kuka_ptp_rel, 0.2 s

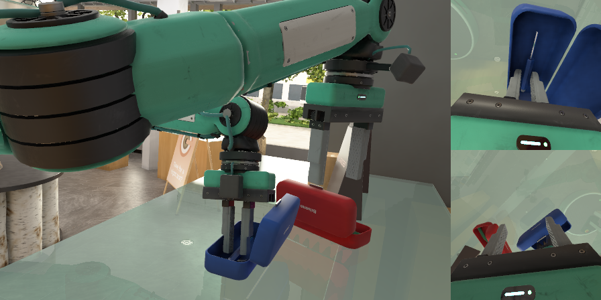R joints 95 35 -74 56 -97 108 99, 753 -356 168, 0 0 -100, -98 -21 0, 70. L joints 89 -20 -89 35 -79 80 -82, 657 -257 22, -8 -27 -96, 70 -70 14, 18. Torso joints 681. Camera 416 -753 278, 38 91 -18, 92 -37 8

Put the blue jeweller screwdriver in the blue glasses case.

L: PTP_REL {A1 0.55, A2 0.35, A3 0.27, A4 0.39, A5 0.21, A6 0.45, A7 0.15}
L: GRIP(25.8)
